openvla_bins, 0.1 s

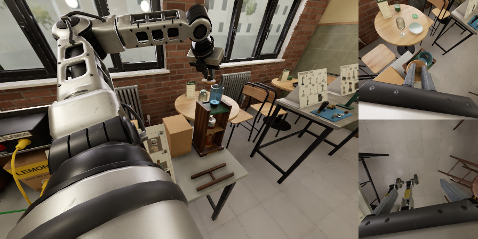R 397 335 -17, 0 82 58, 50 50 -71, 110. L 123 -179 491, 36 32 87, 82 34 -46, 16. Base. Head 60 35. Camera 589, 0 -82 -58

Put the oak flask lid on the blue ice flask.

128 128 128 128 128 128 255 132 129 125 128 131 130 0 128 128 128 128 128
